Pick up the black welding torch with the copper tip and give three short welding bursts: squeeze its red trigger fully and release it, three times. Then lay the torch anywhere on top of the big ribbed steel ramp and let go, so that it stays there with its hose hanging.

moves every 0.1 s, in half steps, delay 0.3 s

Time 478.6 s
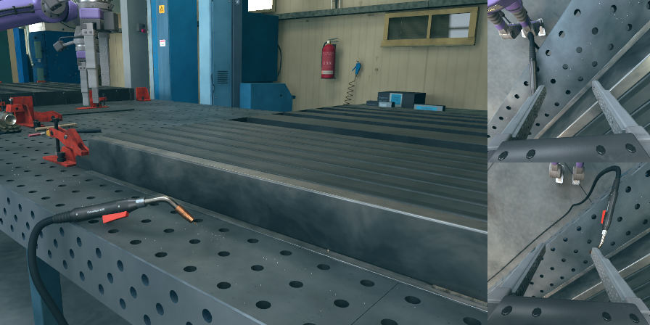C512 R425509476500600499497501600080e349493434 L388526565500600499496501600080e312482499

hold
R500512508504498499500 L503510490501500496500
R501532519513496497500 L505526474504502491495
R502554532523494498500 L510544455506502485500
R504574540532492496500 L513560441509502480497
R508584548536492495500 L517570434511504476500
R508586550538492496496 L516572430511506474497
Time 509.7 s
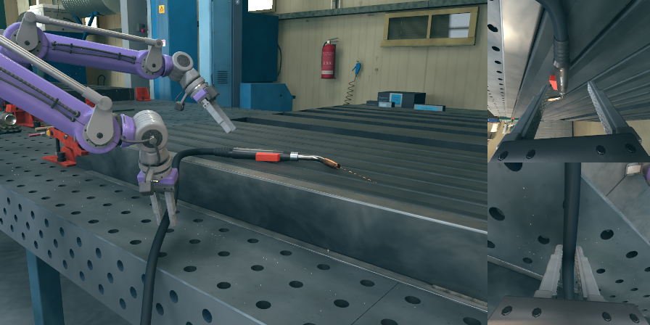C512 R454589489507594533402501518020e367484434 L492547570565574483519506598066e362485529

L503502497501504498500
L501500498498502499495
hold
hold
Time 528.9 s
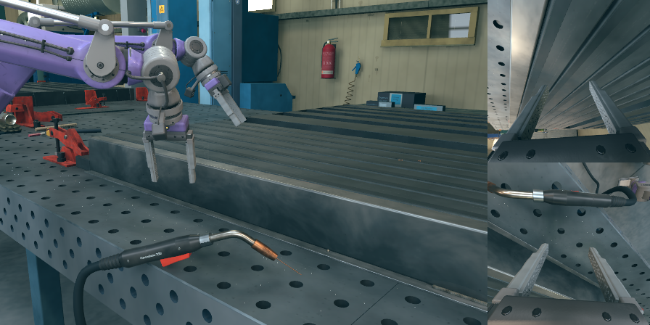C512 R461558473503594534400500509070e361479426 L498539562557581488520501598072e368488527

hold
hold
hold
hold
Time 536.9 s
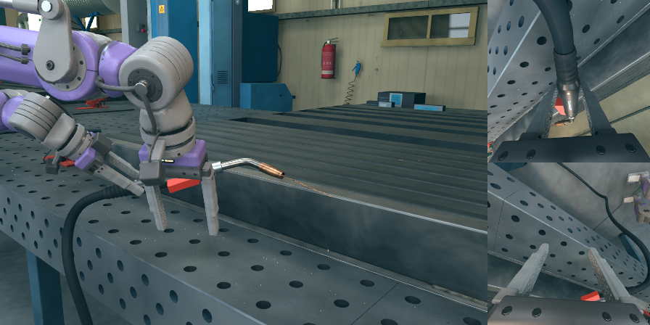C512 R476557403509593536403500523070e371486405 L444561473567563539482463591040e332469498

hold
hold
hold
hold
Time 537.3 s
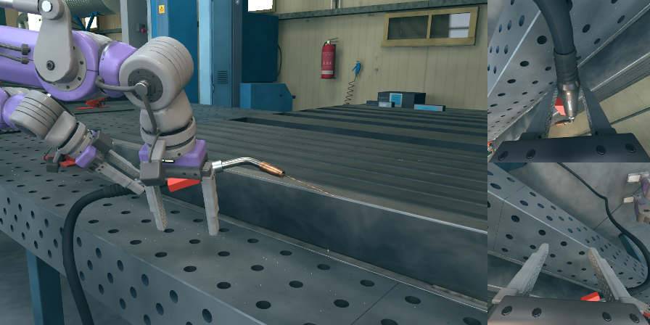C512 R477557403509593536403500523070e372486405 L444561473567564538482464591040e332469498

hold
L501494502
L511486520496496499500
L525478540492492500500
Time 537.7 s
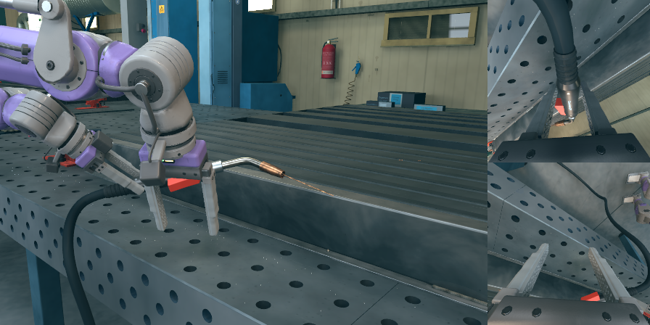C512 R477557403509593536403500523070e371486405 L444561473567564538482464591040e332469498

L539470558488490499500
L548466571488490499500
L550464577488488497500
L550464577488488497500
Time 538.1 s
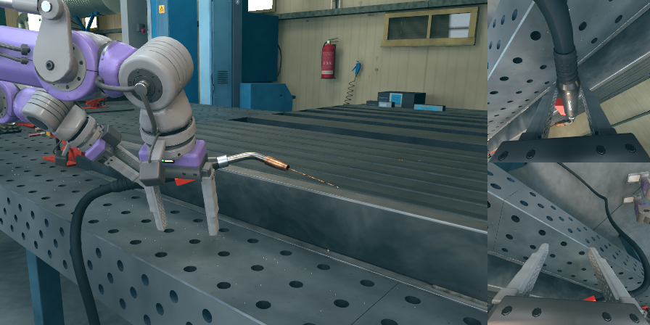C512 R477557403509593536403500523070e372486405 L448558478565566538480467592040e331468499

L546466578488488497500
L543470580488488499500
L544474578488488499500
L544476576490488497500
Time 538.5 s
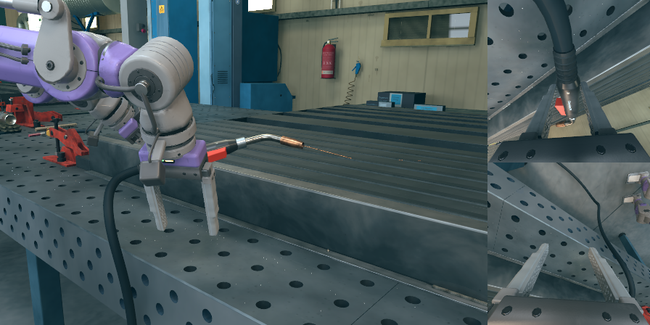C512 R477557403509593536403500523070e371486405 L459551495562569538472475593040e331468502

L541480579492488498500
L538482584492490498500
L537486588492490498500
R497500503500502500500 L536490590492490498500
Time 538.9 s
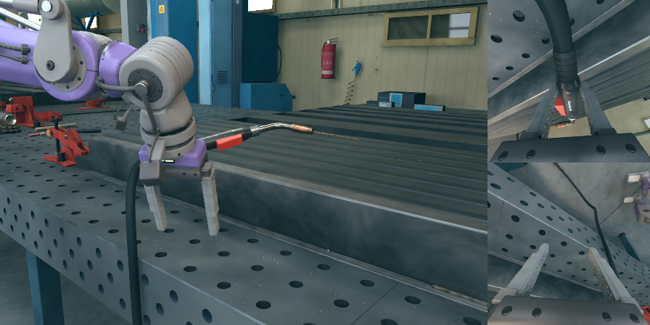C512 R477557403509593536403500523070e371486405 L468547512558572537464482591040e334469503

R491502520501502498500 L536496590494488498500
R483502541499502496503 L536498592495488497500
R474504566500504494500 L536498592495490497500
R468506583500504494496 L535500594497490497500
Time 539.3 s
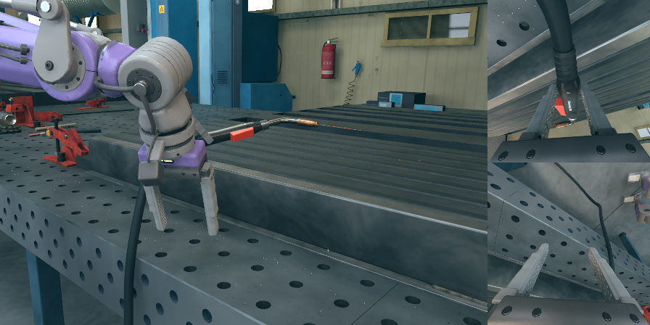C512 R476557403509593536403500524070e371486405 L476545531555575537458487590040e341471505

R462506589498504493500 L535502594497490497500
R461508591498504491497 L538502593497490497500
R461508593498504491500 L538502593497488497500
R461506593500504492500 L538502593497488497500
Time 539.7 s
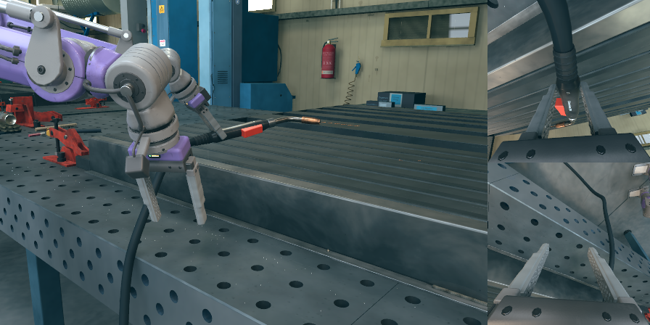C512 R471558416514592536403504526068e363480410 L483546548552577538452490587040e351475509

R463506594500506492500 L538504591497492497500
R465506594500506492497 L534506590497494497500
R463506594498504493507 L531508587499496498500
R461506593498504493500 L527508584499500498500
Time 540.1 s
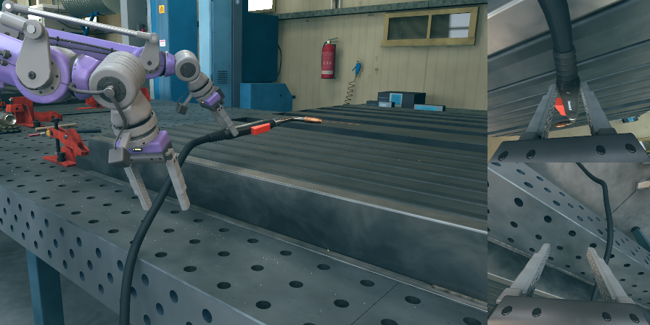C512 R463560435521592534405511529065e352474416 L491547567549578538446493584040e362481516

R459512593500504494500 L525510579497502497500
R458520588499502496500 L521516576497504497500
R462526583 L518518571499508498500
R465530576501500498503 L515518568499510498500
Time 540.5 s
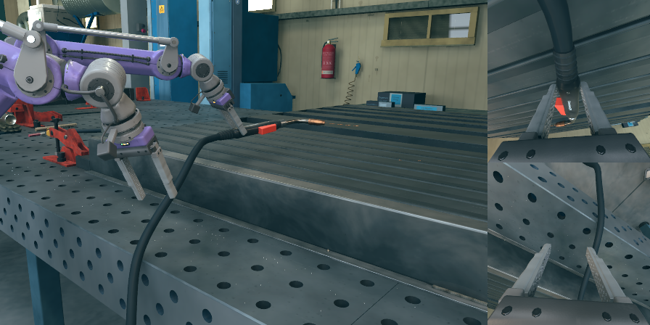C512 R454562458528591531407517533062e343470420 L498550587548580536445496583040e371490525

R471526556 L511516559499510498500
R480520536500500500496 L508512548501510498500
R489510518 L505506526
L501500511502502499500
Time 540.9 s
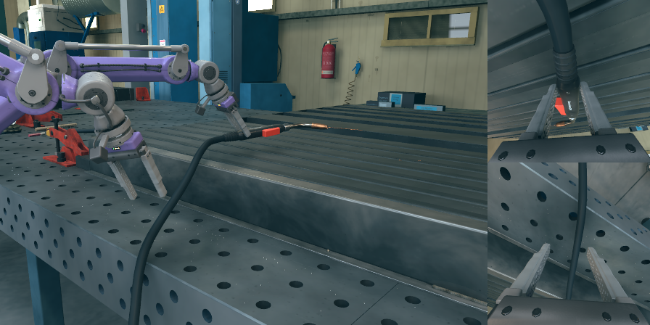C512 R446568475530590531408520533065e340470422 L501554601550581530450499587040e377501534

hold
L501496502
R499500502
hold
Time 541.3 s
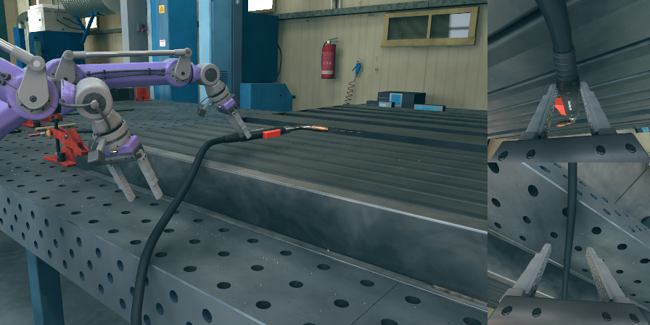C512 R444569478530590531408519533061e340470423 L502556606551582528453500588040e379506539

hold
hold
hold
hold
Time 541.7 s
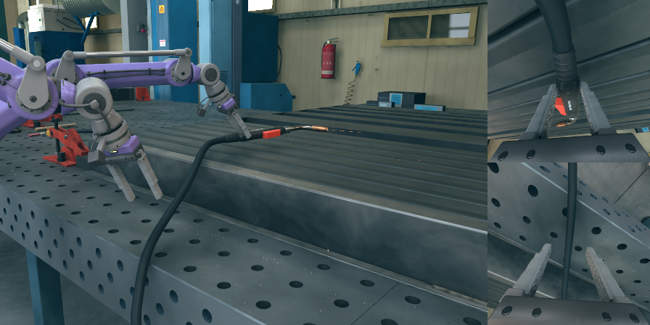C512 R444569478530590531408519533061e340470423 L502556606551582528453500588040e379507539

R506520508500500500497 L501506502501504498500
R510540515498502499495 L501516502500506500500
R515554521496502501505 L501524502499506502500
R518558519493500502500 L501524502
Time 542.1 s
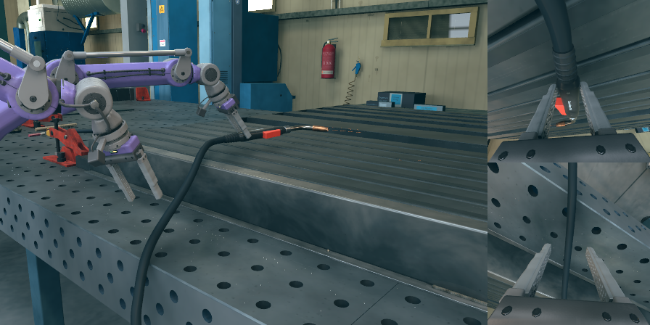C512 R444570478530590531408519533061e340470423 L502556606551582528453500588040e379507539

R516556519496500501500 L501524502500506500500
R512550518 L501520502500506500500
R512544516 L499510502
R513540512 L501508502502504501500
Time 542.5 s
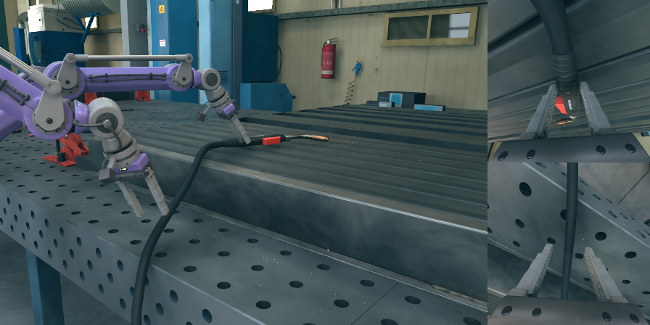C512 R448582482530591528408520533056e349473427 L502561606550583525455500589040e380508540

R514536510498500501503
R512530509
R507516506500500500496
R503504503
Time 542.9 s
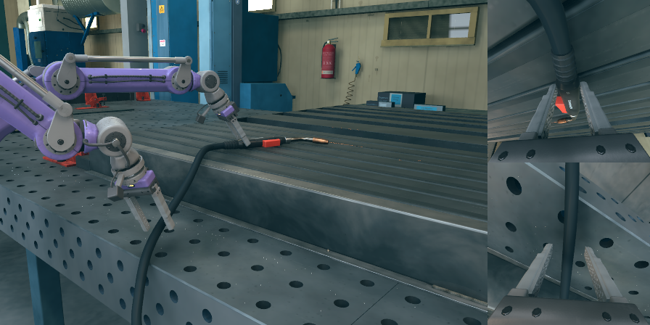C512 R450591485530591528408520534059e357477432 L502562606551583523457501590040e380508540

hold
R501500502500500500460
R501500502500500500460
R501500502500500500460
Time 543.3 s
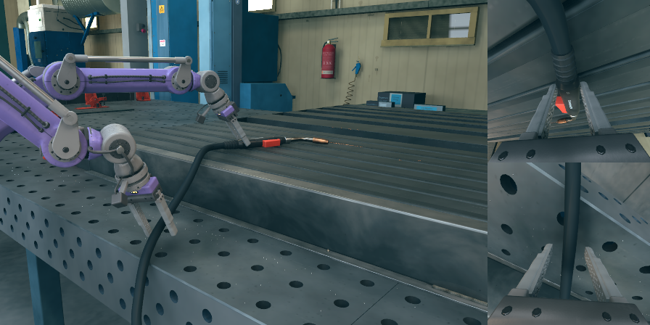C512 R451594486530591527408520534055e360479433 L502562606551583523457501590040e380508540

hold
hold
hold
hold
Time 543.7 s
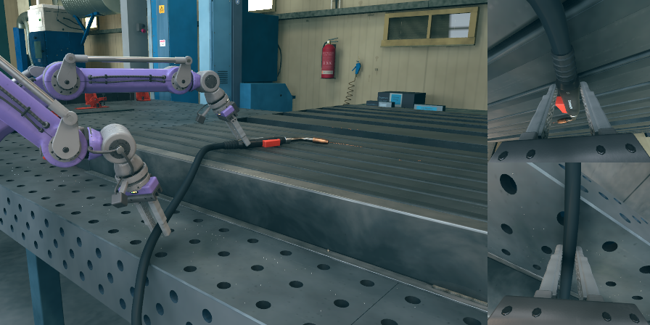C512 R451594486530591528408520534020e360479433 L502562606551583523457501590040e380508540

hold
hold
hold
R503500503
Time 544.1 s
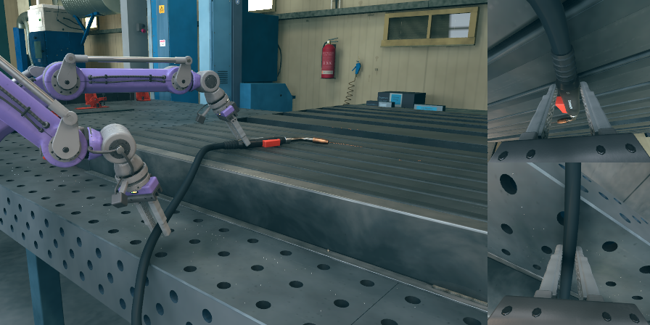C512 R451594486530591528408520534020e360479433 L502562606551583523457501590040e380508540

hold
hold
hold
R518488503 L503506503
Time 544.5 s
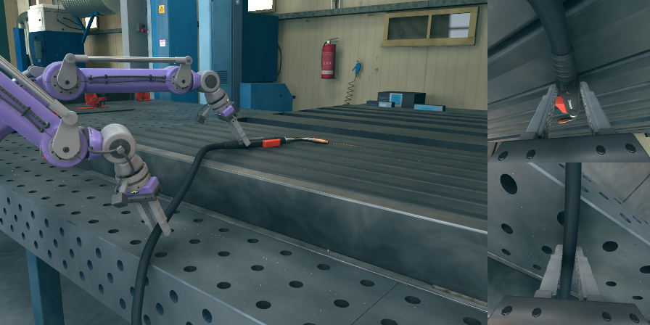C512 R451594486530591527408520534020e360480433 L502562606551583523457501590040e380508540

R535476501500498500500
R543470501502498501500 L503504503
R544468499502498499500
R545468502502496499500
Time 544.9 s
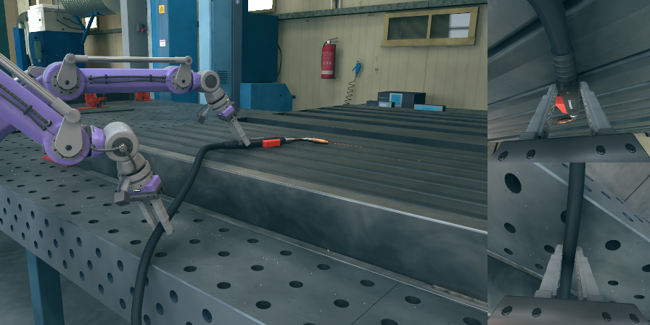C512 R454592486530592527408520533020e360480433 L502562606551583523458501591040e380509540

R549468503502496499500
R550468505502494499500
R548470505501494498500
R550472505501494498500
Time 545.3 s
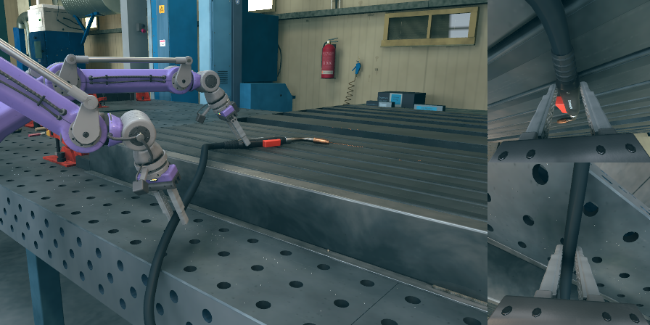C512 R463586485529591529407519532020e362481432 L502562606551583523459501591040e380509540

R552476506500494500500
R552480507500492500500
R551482509500492500500
R553490510498492499500
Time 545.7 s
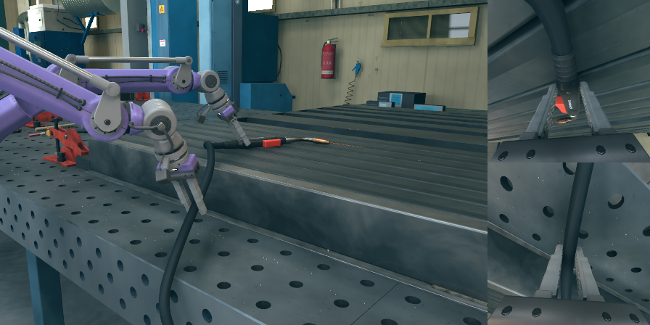C512 R474580486528591531406520528020e367484433 L502562606551583523459501591040e380509540

R554498508498492499500
R554508508496494499500
R551516509496494499500
R544526512494492498500
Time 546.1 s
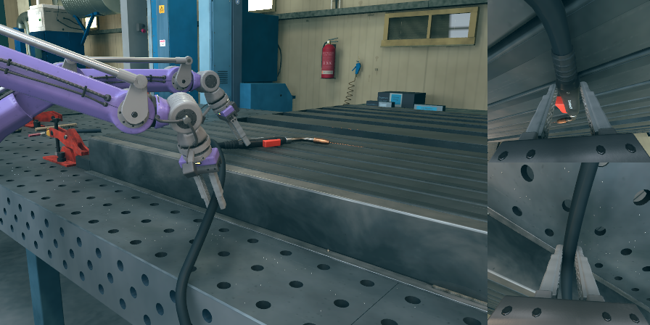C512 R485578487526591531405519523020e374490434 L502562606551583523459501591040e380509540

R538534512492492500500
R526538513492492500500
R513536512492494500500
R506524508494496498500
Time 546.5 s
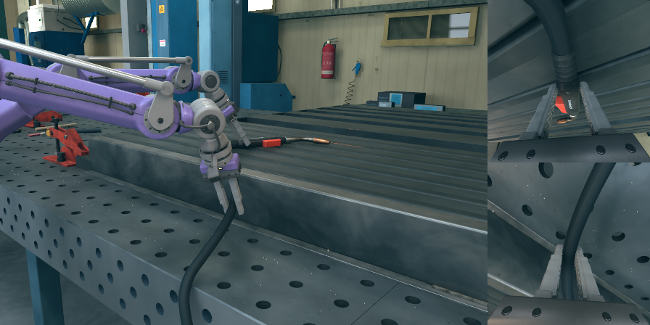C512 R494582487524593529404520518020e383500437 L502562606551583523459501591040e380509540

hold
hold
hold
hold
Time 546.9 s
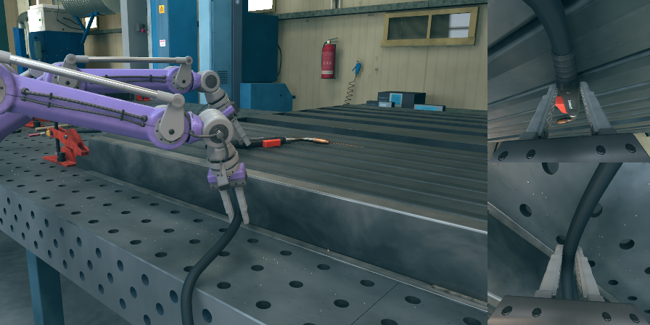C512 R497588489523594526403520513020e387507439 L502562606551583523458501591040e380509540

hold
R489504501498498499500
R477506502
R470508503496498501500
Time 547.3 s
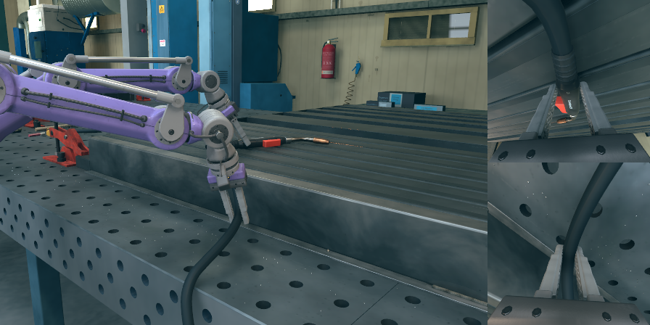C512 R497588489523594526403520513020e387507439 L502562606551583523458501591040e380509540

R470508503496498501500
R470508503496498501500
R468508502496496501500
R467508501496496501500
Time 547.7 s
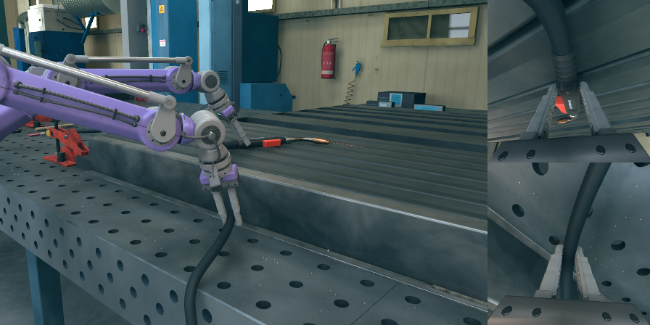C512 R492589489523594524403520512020e385503439 L502562606551583523458501591040e380509540

R466506503
R468506504496498501500
R470506504
R481504503498498499500
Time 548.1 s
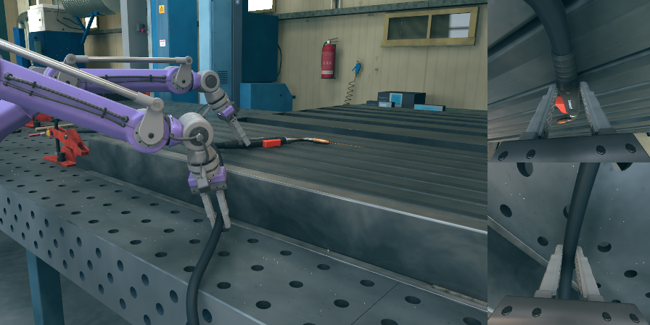C512 R485591489522595523403521510020e381499439 L502562606551583523458501591040e380509540

hold
hold
hold
R499500504
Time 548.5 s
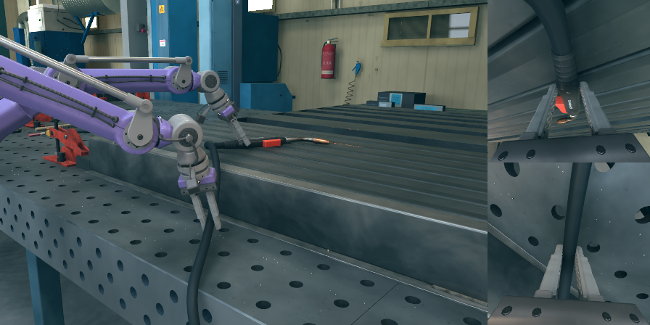C512 R480592489523595521403521509020e378495439 L502562606551583523459501591040e380509540

hold
hold
L502506499501498502519
L502504499501498502531
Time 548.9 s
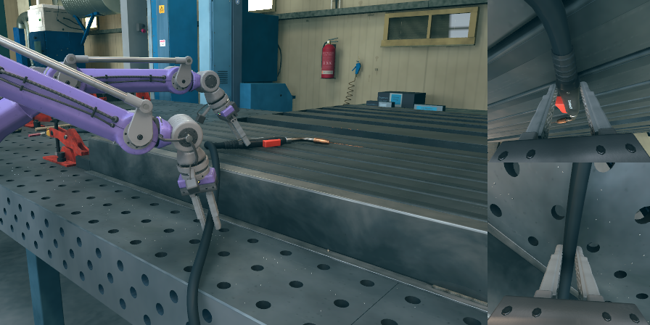C512 R480592489522595521403521509020e378495439 L502562606551583523459501591040e380509540

hold
L500498500
hold
L499496502
